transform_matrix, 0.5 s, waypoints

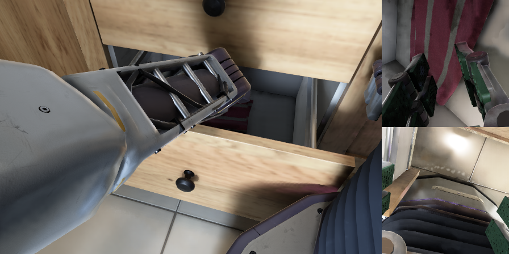R 347 53 346, 0 0 -100, 0 -100 0, 112. L 452 391 170, 52 30 -80, -60 -54 -59, 35. Camera 26 261 616, 62 21 -75, 29 -96 -2
right matrix: 1.000 0.000 -0.002 0.347 0.000 -1.000 -0.002 0.053 -0.002 0.002 -1.000 0.346; gripper: 0.112
left matrix: 0.611 -0.600 0.516 0.452 -0.785 -0.540 0.302 0.391 0.098 -0.590 -0.802 0.170; gripper: 0.035

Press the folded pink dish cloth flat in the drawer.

right matrix: 1.000 0.000 -0.001 0.347 0.000 -1.000 -0.001 0.054 -0.001 0.001 -1.000 0.346
left matrix: 0.805 -0.247 0.540 0.452 -0.402 -0.896 0.189 0.349 0.437 -0.369 -0.820 0.166
